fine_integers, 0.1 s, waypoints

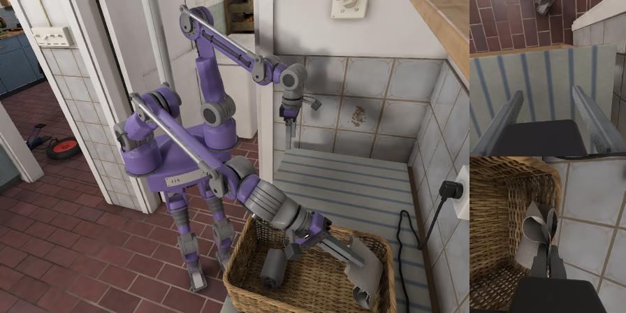R 770 187 157, 61 59 -53, 37 37 85, 3. L 282 341 153, 0 0 -100, -70 71 0, 71. Camera 1007 -160 715, -76 29 -58, 41 91 -8
77031,18747,15730,9474,22669,12547,307,28215,34052,15282,11901,-29053,-53,7057

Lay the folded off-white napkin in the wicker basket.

77028,18748,10730,9485,22701,12519,87,28203,34055,15288,11905,-29048,-102,7057
